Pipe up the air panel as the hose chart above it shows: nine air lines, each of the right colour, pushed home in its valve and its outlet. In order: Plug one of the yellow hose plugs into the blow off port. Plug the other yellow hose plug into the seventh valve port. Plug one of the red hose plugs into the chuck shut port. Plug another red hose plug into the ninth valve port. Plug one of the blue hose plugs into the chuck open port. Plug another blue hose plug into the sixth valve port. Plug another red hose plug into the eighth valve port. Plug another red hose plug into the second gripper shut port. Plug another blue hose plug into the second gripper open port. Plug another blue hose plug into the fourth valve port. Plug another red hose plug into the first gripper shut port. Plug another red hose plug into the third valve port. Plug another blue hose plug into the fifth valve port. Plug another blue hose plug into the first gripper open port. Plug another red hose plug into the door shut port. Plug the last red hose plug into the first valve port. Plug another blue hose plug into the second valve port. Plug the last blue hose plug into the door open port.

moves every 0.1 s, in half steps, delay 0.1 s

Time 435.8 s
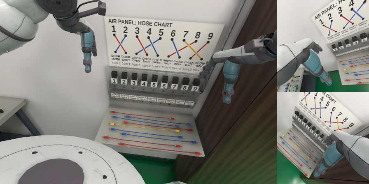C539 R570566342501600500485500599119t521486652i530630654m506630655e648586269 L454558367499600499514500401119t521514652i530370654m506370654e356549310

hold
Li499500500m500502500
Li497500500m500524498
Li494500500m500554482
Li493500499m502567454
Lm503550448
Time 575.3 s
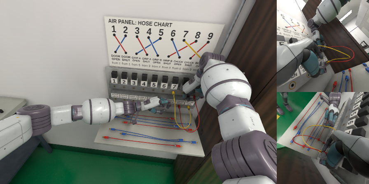C539 R590625389550586505415548522000t524545633i527572635m509556578e563573278 L549646385587549510452587493003t524458633i526425636m509445592e391617339

Rt500507497i501492495 L458498406e426532468
Rt500504499i501494497 L463502401500500500500
Rt500503499i501495497 L464502411498496502500
L463508434493488507500
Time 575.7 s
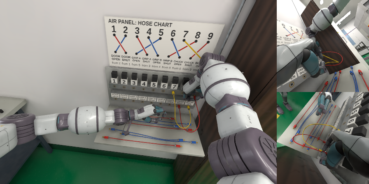C539 R591626390551586505415549522000t524545634i527572635m509556578e561572279 L540645366586549510451587493003t524458633i527425636m509445592e375624332

L461510456489482511500
L461510474487476513500
R500498500 L460510484488472515500e488606391
L460514488488470517500e505604385
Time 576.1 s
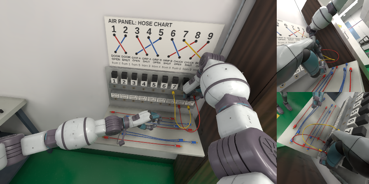C539 R591626390551586505415549522000t524545634i527572635m509556578e561572279 L532648358580558517446581479003t524458633i527425636m509445592e365641316

L459512492486468518500e518596385
L459512492486466518500e530586388
R500502500498500500500 L457514493486466518500e537574395
L459514492486466520500e542562407
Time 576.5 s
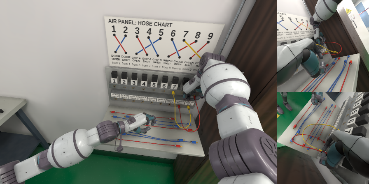C539 R591626390551586505415549522000t524545634i527572635m509556578e561572279 L522651357567569527443571459003t524458633i527425636m509445592e367659294

L459514492486466520500e546550421
L461514492486466520500e547540432
L461514492484466520500e548534442
R500498500 L463512492484466520500e551528452
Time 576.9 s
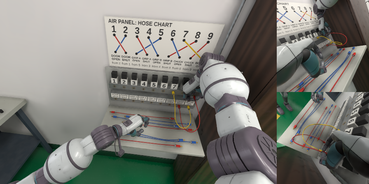C539 R591626390551586505415549522000t524545634i527572635m509556578e560572280 L513654356550580532446558439003t524458633i527425636m509445592e374670278

L463512492486466522500
L463512494486466522500
L463512494484466522500
L463514494484466522500
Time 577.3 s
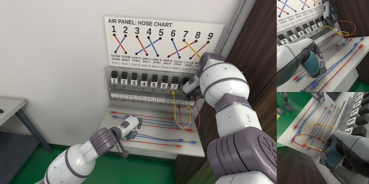C539 R591626390551586505415549522000t524545634i527572635m509556578e560572279 L503657354531589532455544422003t524458633i527425636m509445592e384675269

L463512494486466522500
L465512494486468520500e534498514
L465512496484468520500e518490538
L462514498484468522500e526490535
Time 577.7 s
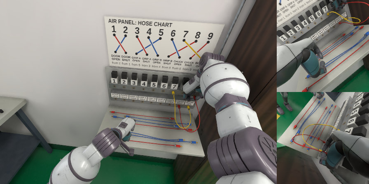C539 R591626390551586505415549522000t524545634i527572635m509556578e560572279 L494660352512596527470529409003t524458633i527425636m509445592e392676266

L462514498484468522500e532492531
L465514496486468522500e521486542
L468510500486470520500e519484544
L474508499488476515500e521488528
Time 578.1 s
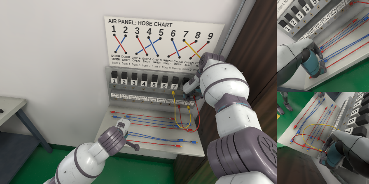C539 R591626390551586505415549522000t524545634i527572635m509556578e560572279 L484664351493598517488516402003t524458633i527425636m509445592e395674273

L482508500491482511500
L494504499497490508500
L500500500498496504500
hold
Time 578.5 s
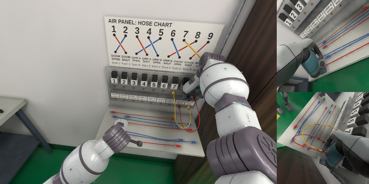C539 R590626390551586505415549522000t524545634i527572635m509556578e560572279 L480665351485598511498511401003t524458633i527425636m509445592e398673276

hold
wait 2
R498498502
R494494503
R495494507502500500500
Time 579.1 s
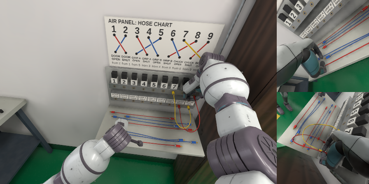C539 R591626390551586505415549522000t524545634i527572635m509556578e560572280 L481665351485598510498510401003t524458633i527425636m509445592e399673276

R499498506
R500502504
R500500502
R498496502
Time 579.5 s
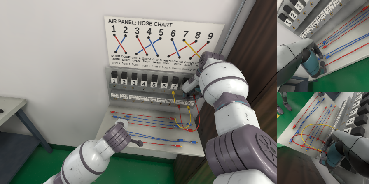C539 R590625391551586505415549522000t524545634i527572635m509556578e559571280 L481665351485598510498510401003t524458633i527425636m509445592e399673276

R498494500
R498494500
R498496500
R500500500
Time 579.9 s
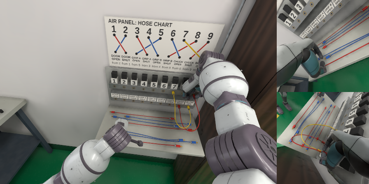C539 R590624391551586505415549522000t524545634i527572635m509556578e559571280 L481665351485598511498510401003t524458633i527425636m509445592e399673276

R500504500
R502508500
R502508502
R502508502
